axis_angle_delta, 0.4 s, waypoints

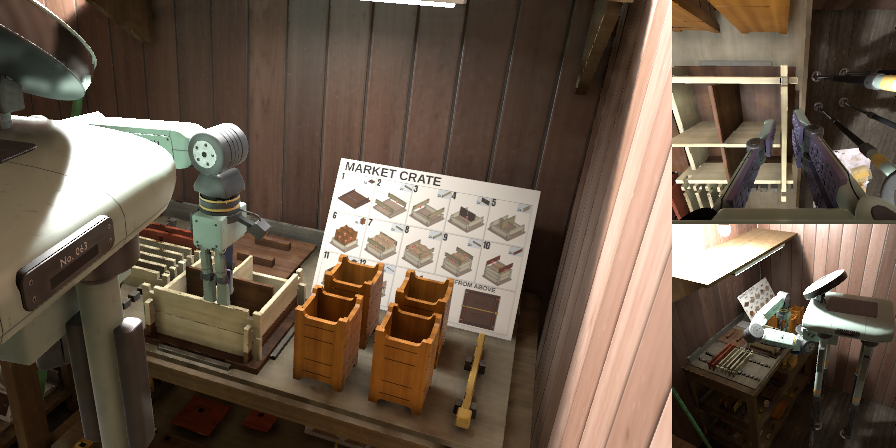R 418 -147 152, 0 0 -100, -99 15 0, 22. Base. Camera -379 -470 663, 90 15 -41, 19 -98 6

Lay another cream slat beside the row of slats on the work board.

position: -0.1 0.0 -3.5; rotation: -0.94 0.23 -0.25 0.2
base: 0.0 0.0 0.0
